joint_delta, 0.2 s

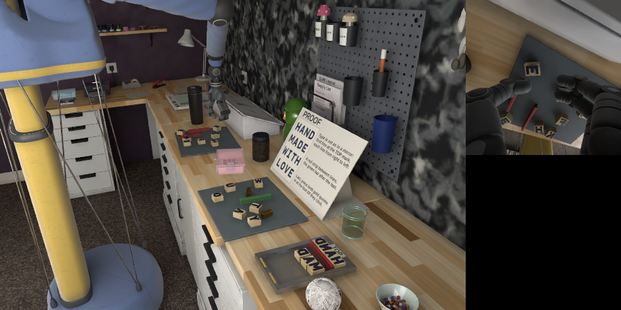R joints 77 -1 -118 69 -60 -2 -118, 744 157 823, -1 0 -100, 19 -98 0, 41, tips 0 -32 159, 15 31 161, -15 31 160. Torso joints 934. Base. Camera -36 -1573 1460, 41 82 -41, 89 -46 -4

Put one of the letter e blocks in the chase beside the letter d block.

R488467486453513509458499t500500500i500500500m500501500 B500500500
